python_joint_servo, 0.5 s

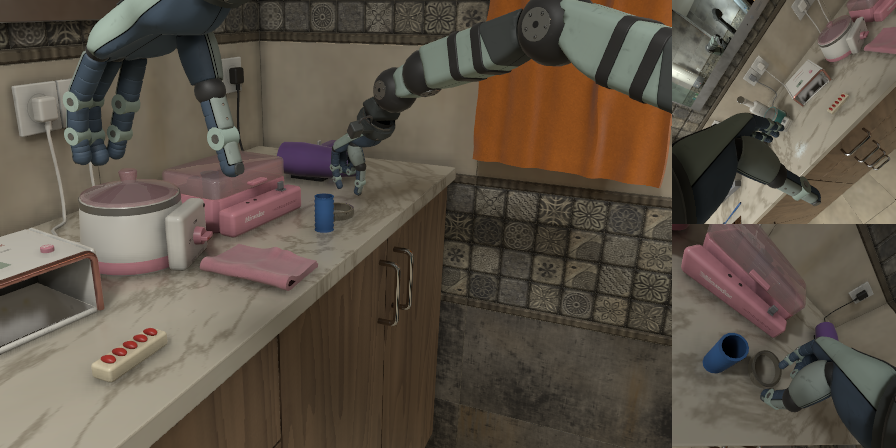R joints 116 27 -6 48 3 -27 -7, 664 -504 64, 0 0 -100, 91 -41 0, 22, tips 13 15 105, 13 63 105, 5 36 62, -8 34 55. L joints 163 26 43 109 53 -22 -13, 491 162 278, 0 0 -100, -100 0 0, 81, tips 13 10 103, 18 -89 104, 3 -89 105, -11 -90 102. Torso joints 685. Camera 218 477 370, 41 -85 -33, -90 -43 0
right.servo_j([2.018, 0.477, -0.112, 0.846, 0.050, -0.468, -0.124])
right.gripper.move(0.022)
right.move_thumb(0.013, 0.015, 0.105)
right.move_index(0.013, 0.063, 0.105)
right.move_middle(0.005, 0.036, 0.062)
right.move_ring(-0.008, 0.034, 0.055)
left.servo_j([2.852, 0.456, 0.757, 1.902, 0.924, -0.380, -0.233])
left.gripper.move(0.081)
left.move_thumb(0.013, 0.010, 0.103)
left.move_index(0.018, -0.089, 0.104)
left.move_middle(0.003, -0.089, 0.105)
left.move_ring(-0.011, -0.090, 0.102)
torso.move(0.685)

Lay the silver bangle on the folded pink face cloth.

right.servo_j([1.875, 0.489, -0.070, 0.763, 0.023, -0.424, -0.104])
right.gripper.move(0.014)
right.move_thumb(0.013, 0.022, 0.104)
right.move_index(0.013, 0.058, 0.105)
right.move_middle(0.005, 0.037, 0.062)
right.move_ring(-0.008, 0.034, 0.056)
left.servo_j([2.853, 0.457, 0.757, 1.904, 0.924, -0.379, -0.232])
